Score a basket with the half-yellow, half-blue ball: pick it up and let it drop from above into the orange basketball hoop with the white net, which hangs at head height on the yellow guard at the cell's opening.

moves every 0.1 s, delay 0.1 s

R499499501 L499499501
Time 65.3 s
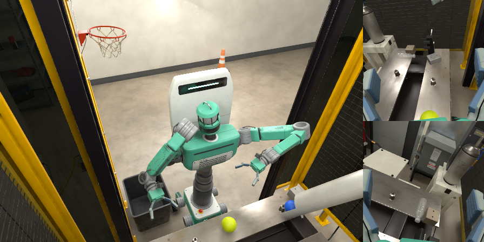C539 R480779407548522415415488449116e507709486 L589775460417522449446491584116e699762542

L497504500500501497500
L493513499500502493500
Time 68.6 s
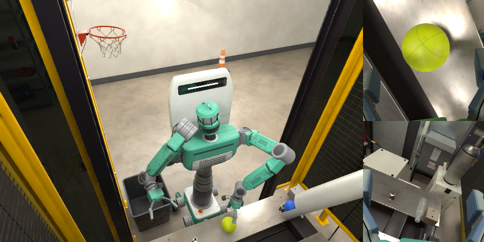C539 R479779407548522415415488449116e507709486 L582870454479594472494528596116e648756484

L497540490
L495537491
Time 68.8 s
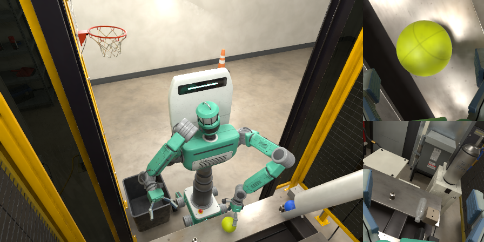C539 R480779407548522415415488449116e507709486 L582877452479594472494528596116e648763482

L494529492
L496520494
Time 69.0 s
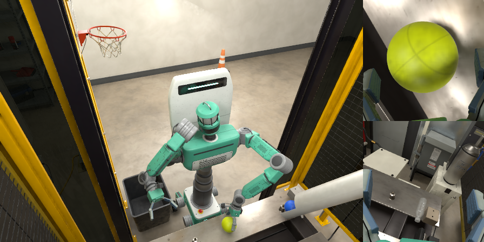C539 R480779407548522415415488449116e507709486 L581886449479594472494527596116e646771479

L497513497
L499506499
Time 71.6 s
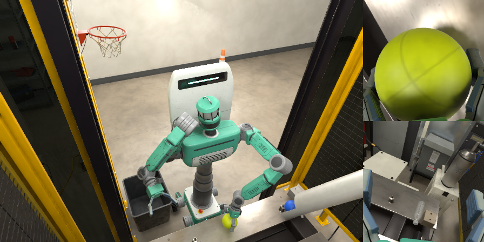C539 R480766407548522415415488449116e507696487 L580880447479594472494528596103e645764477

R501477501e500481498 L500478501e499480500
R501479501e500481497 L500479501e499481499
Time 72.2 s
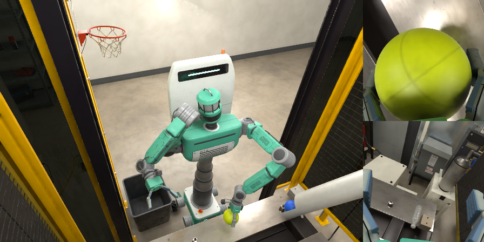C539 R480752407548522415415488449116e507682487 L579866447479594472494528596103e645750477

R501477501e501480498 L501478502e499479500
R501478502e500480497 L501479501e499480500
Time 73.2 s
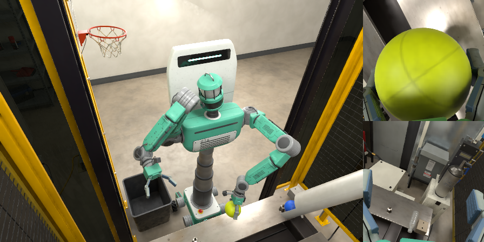C539 R479730407548522415415488449116e507661487 L580844447479594472494528596103e645730477

R501478501e500480497 L501478501e499480500
R501477501e500480498 L501477502e499478500
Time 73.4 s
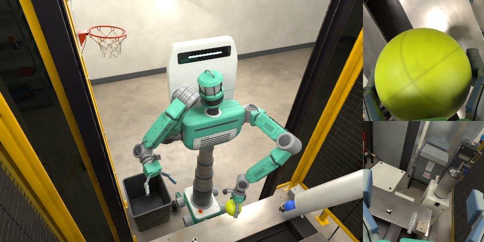C539 R480725407548522415415488449116e507657487 L579840447479594472494527596103e645725477

R501477502e500480498 L501478502e499479500
R500481502e500481495 L500481501e499483499
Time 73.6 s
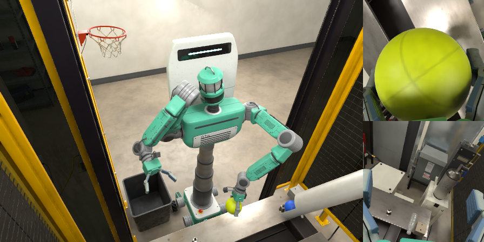C539 R480721407548522415415488449116e507652487 L580835447479594472494527596103e645720477

R500486502e499483492 L500486501e499487499
R501490502e499489494 L500490501e499492499
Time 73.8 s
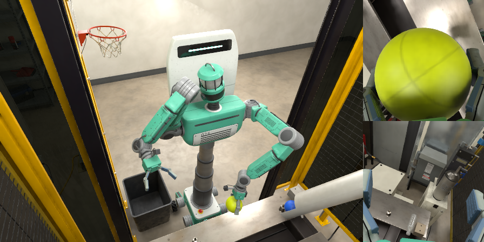C539 R479716407548522415415488449116e507646486 L580830447479594472494527596103e645715477

Le501497500
hold
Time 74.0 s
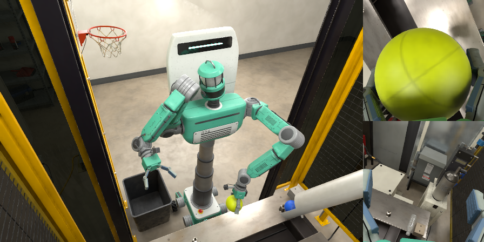C539 R479715407548522415415488449116e507645486 L579829447479594472494528596103e645715477

L501498502
hold
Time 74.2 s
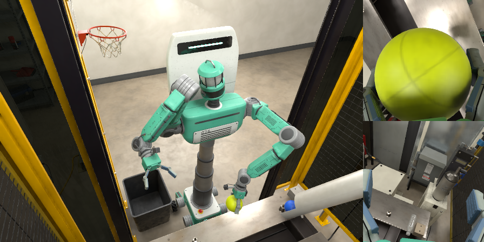C539 R480715407548522415415488449116e507645486 L579829447479594472494527596103e645715477

hold
hold
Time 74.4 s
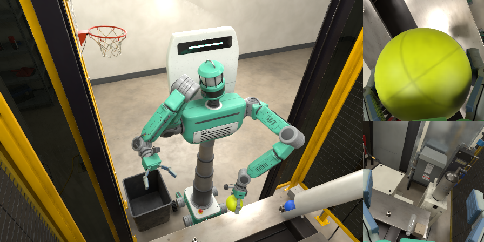C539 R480715407548522415415488449116e507645486 L580829447479594472494528596103e645715477

B496503494
B489510482
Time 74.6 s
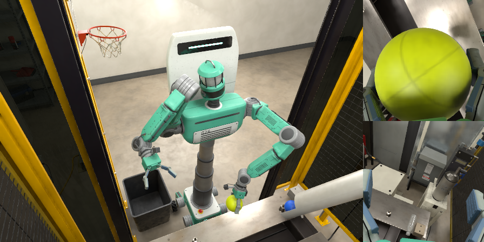C539 R479715407548522415415488449116e507645486 L579829447479594472494527596103e645715477

B481518469
B473526457
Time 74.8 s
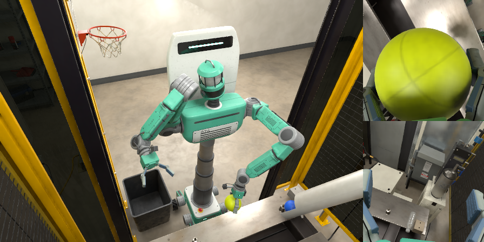C539 R475715412545522413413488452116e506645490 L577829449478594473497527596103e645715477

B466533447
B462538438
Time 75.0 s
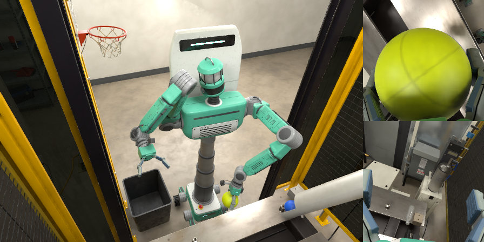C539 R469715426538522410410488458116e507645500 L574829455477594474504527596103e644715478

B458541431
B456543427
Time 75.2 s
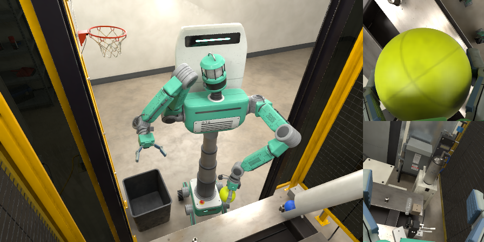C539 R463714452527522406405488470116e510645523 L570829467473594477516527595103e642715481

B456544426
B456543427
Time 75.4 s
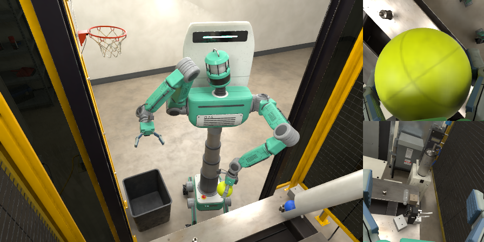C539 R460714469519522404403488479116e512645531 L568829475471594480524528593103e641715482

B458540431
B462537437
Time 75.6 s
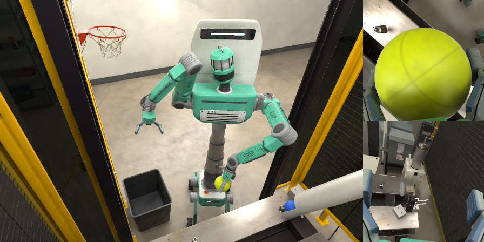C539 R458714491508522403401488489116e516645548 L566829485469594483535528590103e639715484

B467532446
B474525457
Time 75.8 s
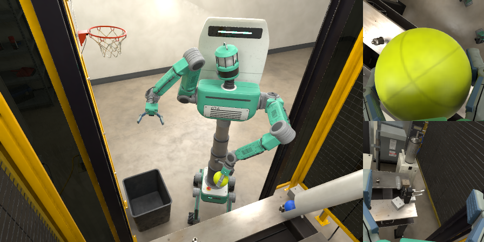C539 R459714510499522402401488499116e521645561 L565829494468594486543528586103e637715486

B481518469
B489510482
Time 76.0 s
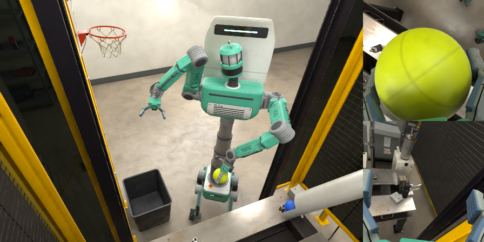C539 R460714522493522403401488505116e525645570 L565829500467594488548528583103e636715487

B496503493
B500499495
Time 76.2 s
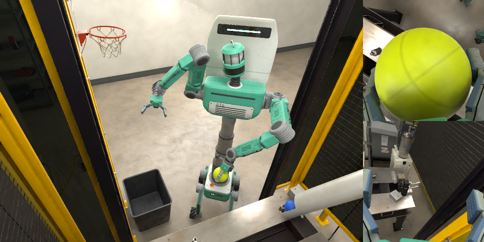C539 R461714526490522403401487507116e527645574 L566829501466594489550528582103e635715488

B501497490
R497499503 B501496483
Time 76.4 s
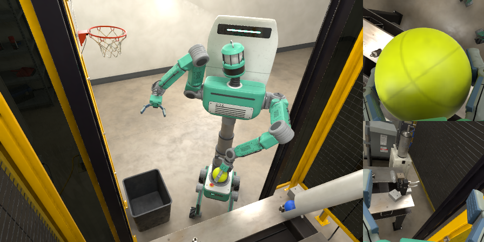C539 R459714526489522403401488508116e526645575 L564829501467594489551527582103e634715488

B501495476
B500494469
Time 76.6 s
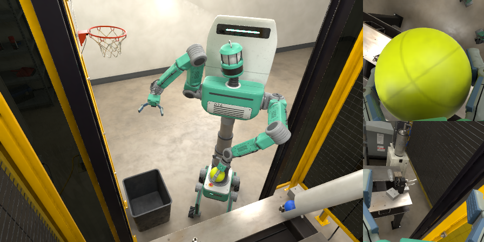C539 R454714533485522404401488512116e524645578 L558829503466594490554528580103e628715486

B500493463
B500491457
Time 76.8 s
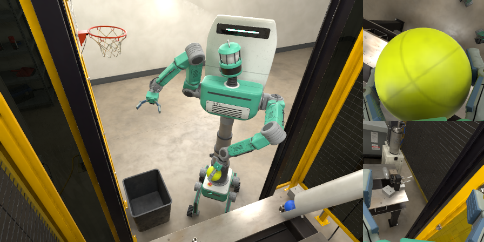C539 R450714541480522404402488517116e522645583 L551829505466594492558528576103e620715485

B500489451
B500488446
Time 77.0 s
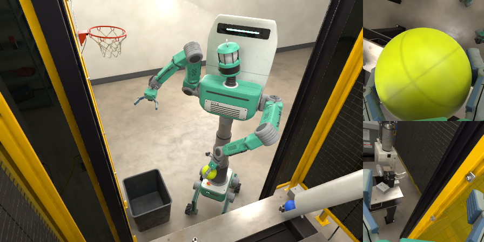C539 R445714549475522406403488523116e520645585 L545829508465594494562527573103e615715484

B500487441
B500486437
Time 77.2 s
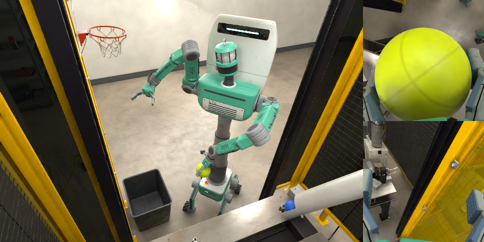C539 R439714562467522408406488531116e517645592 L534829513465594497568527568103e603715483

B500486433
B500485428
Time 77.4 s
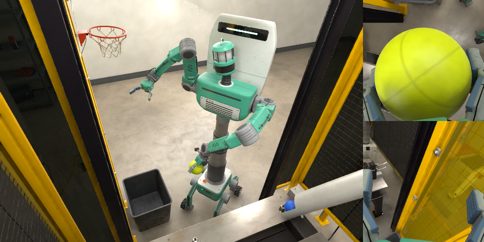C539 R432714579458522412409488540116e513645600 L523829520465594501575527560103e589715484

B500484425
B500483423
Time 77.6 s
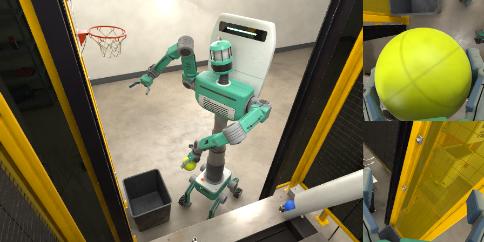C539 R428714598448522417414488550116e511645610 L511829529465594505581527551103e573715485

B500483421
B500483418
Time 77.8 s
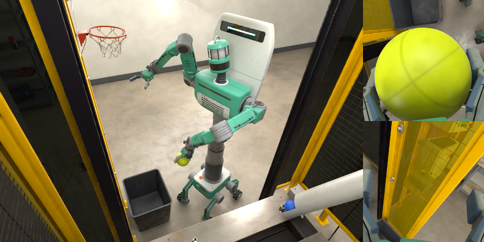C539 R425714624436522426423488563116e508645626 L497829544467594510588527539103e547715492

B500483417
B500482417
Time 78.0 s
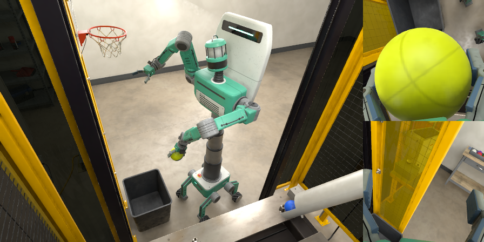C539 R425714646428522435432488572116e509645637 L487829557468594514592527527103e530715500

B499482417
B499482418
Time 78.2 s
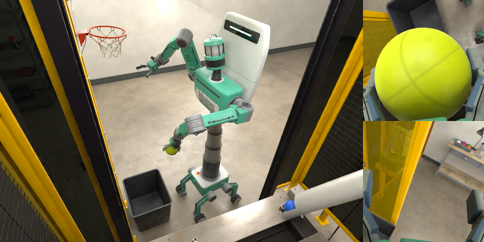C539 R428714662422522442439488578116e509645643 L480829568470594517594527518103e522715505

B500482418
B500483419
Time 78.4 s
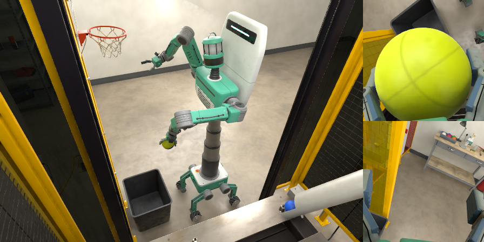C539 R435714689413522455452488587116e513645660 L472829588473594522596527503103e499715521

B500484422
B500484424
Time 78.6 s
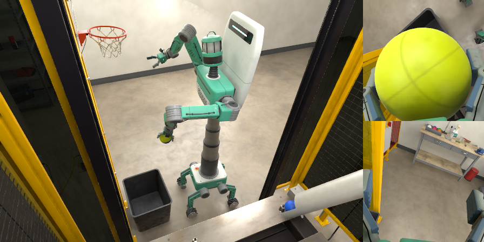C539 R441715704410522463460488591116e515645665 L469829600475594524596527494103e493715528

B500484427
B500485431
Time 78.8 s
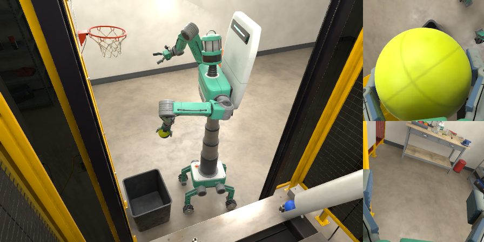C539 R451714722406522474471488595116e520645674 L466829615478594527595527483103e481715541

B500486435
B500487440
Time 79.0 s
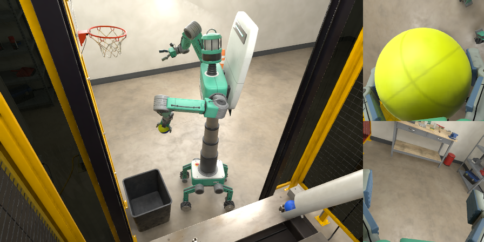C539 R462714737404522484481488597116e525645682 L465829629481594529592527473103e473715554

B500488445
B500489449
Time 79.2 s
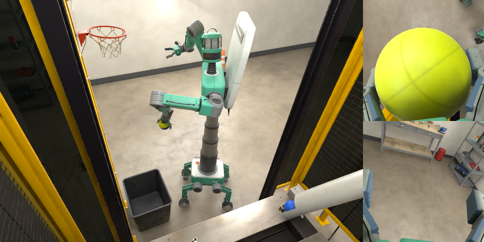C539 R472714749403522493490488599116e531645689 L466829641483594530589527465103e466715566

B500490454
B500492461
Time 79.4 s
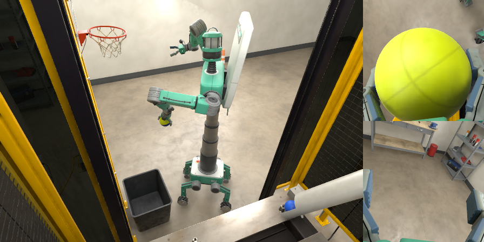C539 R481714758402522500498488599116e536645694 L467829651486594532587527458103e461715577

B500493467
B500494473
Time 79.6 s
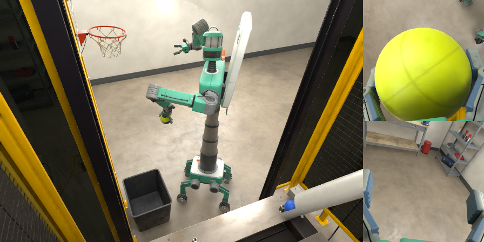C539 R489715765403522506503488599116e540645697 L469829659488594532584527453103e458715585

B500496479
B500498486
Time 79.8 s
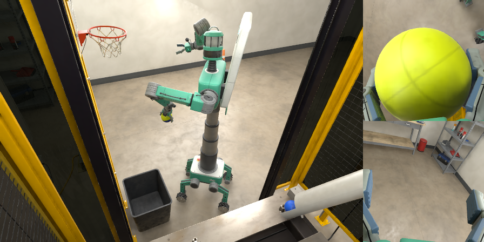C539 R494714769403522510507488599116e543645700 L470829663489594533582527450103e457715591

B500499493
hold
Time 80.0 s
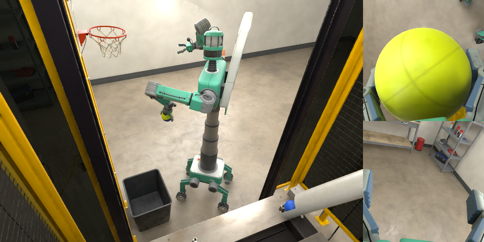C539 R497714770403522511509488599116e545645701 L470829666489594533581527448103e456715594

hold
hold
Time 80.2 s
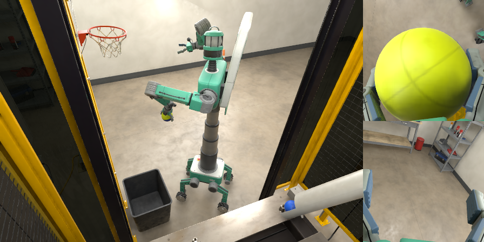C539 R497714770403522512509488599116e545645701 L470829666489594533581528448103e455715595

hold
hold
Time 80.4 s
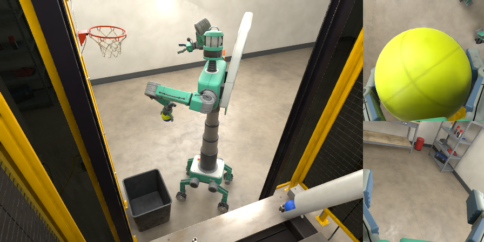C539 R497714770403522512509488599116e545645701 L470829665490594533581527448103e455715595

L497487500502498501500
L492475501504495501500
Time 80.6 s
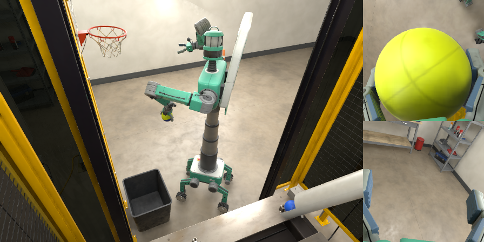C539 R497714770403522512509488599116e545645701 L470828666489594534581528449103e456715595

L489465501506494501500
L487458501506493502500
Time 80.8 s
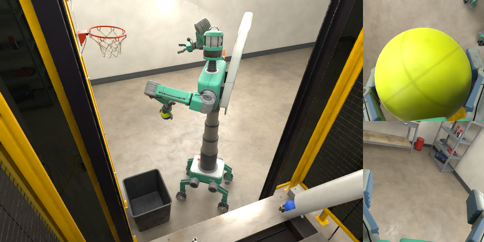C539 R497714770403522512509488599116e545645701 L467820666486592538584531455103e455710590

L486452502506492502500
L485449502507492502500
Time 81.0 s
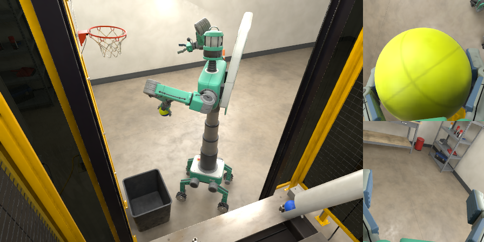C539 R497714770403522512509488599116e545645701 L465812667483590540585534460103e455707587

L485447501507493502500
R501498498 L487447500506493502500
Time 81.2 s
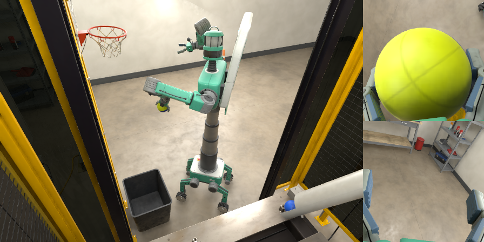C539 R497714770403522512509488599116e545645702 L461801667480588544587537467103e456700583

L488447499506493502500
L488447498506494502500
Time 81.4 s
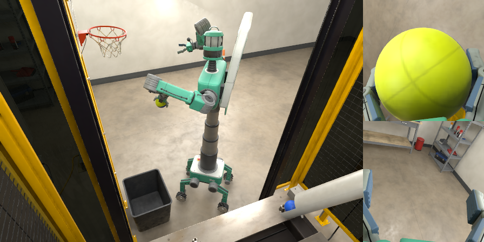C539 R497714770403522512509488599116e545645702 L458789668476585547588539473103e458692578

L488447497505494501500e514472479
L488446498505494501500
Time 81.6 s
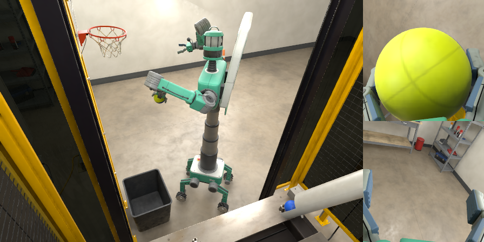C539 R497714770403522512509488599116e545645702 L455778667473583549589542479103e461685573

L489446497505494502500
L490446496506494502500
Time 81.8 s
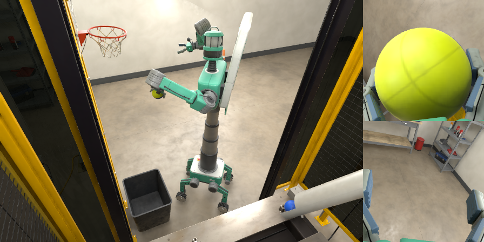C539 R497714770403522512509488599116e545645701 L453766667470581551589543485103e464679568

L491446495506494502500
L491446495505494502500
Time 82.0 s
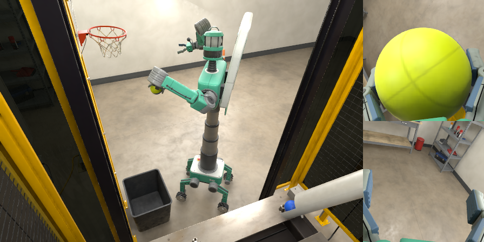C539 R497714770403522512509488599116e545645701 L450754666466578553589545491103e468673564

L491446495505494501500
L491446495505494501500
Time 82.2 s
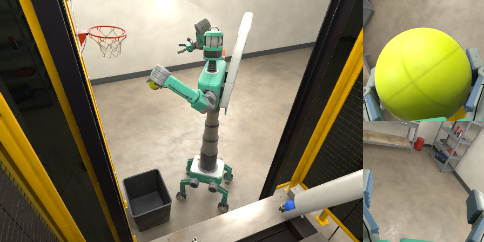C539 R497714770403522512509488599116e545645701 L448740665462575555589546499103e475667557

L491446494505494502500
L491446493505494502500
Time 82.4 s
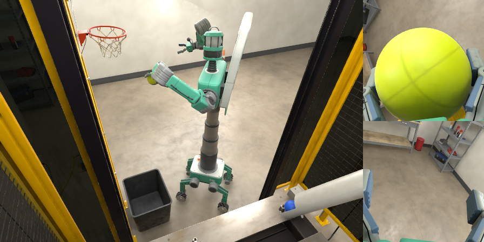C539 R497714770403522512509488599116e545645701 L446731664460573555588547503103e476665555

L492446492505494502500
L493446492505494502500
